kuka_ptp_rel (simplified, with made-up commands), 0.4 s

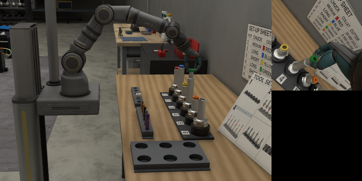R joints 4 27 -6 80 19 38 -26, 615 -44 242, 0 0 -100, 99 10 0, 21, tips 12 22 105, 20 56 106, 5 55 105. Torso joints 573. Base. Camera 211 -1543 616, 9 95 -30, 100 -9 2

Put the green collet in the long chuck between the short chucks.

PTP_REL {A1 0.42, A2 0.48, A3 0.52, A4 1.55, A5 0.59, A6 -1.97, A7 -0.94}
GRIP(6.5)
